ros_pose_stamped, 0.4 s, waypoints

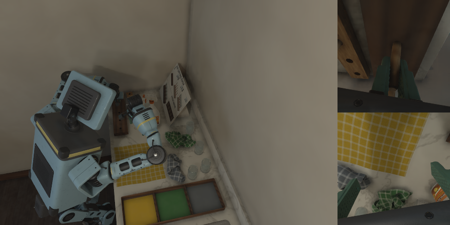R 406 -146 268, 0 0 -100, 0 100 0, 110. L 545 318 74, 26 33 -91, -78 62 0, 13. Base. Camera -114 -1002 1396, 47 52 -71, 75 -66 1
right_pose: {position: {x: 0.4065, y: -0.1463, z: 0.2680}, orientation: {x: 0.000, y: 1.000, z: 0.000, w: 0.000}}
right_gripper: {position: 0.1100}
left_pose: {position: {x: 0.5446, y: 0.3176, z: 0.0738}, orientation: {x: -0.424, y: 0.880, z: 0.092, w: 0.194}}
left_gripper: {position: 0.0128}
base: {forward: 0.0000, left: 0.0000, turn_left: 0.000}

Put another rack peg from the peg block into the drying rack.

right_pose: {position: {x: 0.4063, y: -0.1455, z: 0.2677}, orientation: {x: 0.000, y: 1.000, z: 0.000, w: 0.000}}
left_pose: {position: {x: 0.5445, y: 0.3175, z: 0.0662}, orientation: {x: -0.427, y: 0.878, z: 0.095, w: 0.193}}
left_gripper: {position: 0.0000}
base: {forward: 0.0000, left: -0.0002, turn_left: 0.001}
